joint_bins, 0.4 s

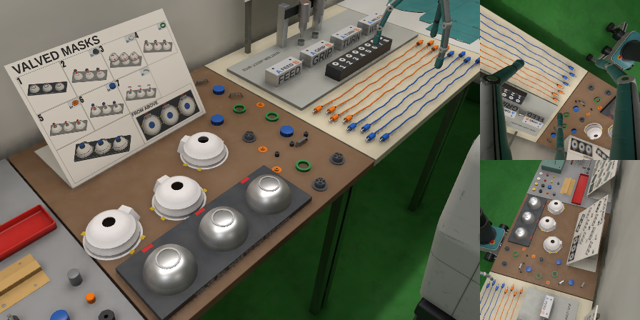R joints 68 97 -58 117 96 -97 -69, 379 -559 246, 0 0 -100, 0 100 0, 166, tips 0 -89 200, 78 45 200, -78 45 200. Torso joints 382. Base. Camera 11 396 719, 53 -53 -67, -71 -71 0

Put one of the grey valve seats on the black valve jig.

111 116 114 156 109 154 166 191 128 140 128 118 122 128 138 122 128 128 128 128 128
